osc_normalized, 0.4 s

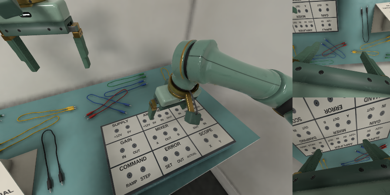R 455 -112 195, 22 8 -97, -26 97 2, 110. L 496 160 363, 0 0 -100, 0 100 0, 110. Base. Head -7 45. Camera 200 -10 525, 70 -9 -71, -12 -99 0

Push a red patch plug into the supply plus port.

[-0.010, -0.025, 0.006, -0.034, 0.007, -0.011, -1.00, 0.000, 0.000, 0.000, 0.000, 0.000, 0.000, -1.00, 0.000, 0.000, 0.000, 0.000, 0.000]
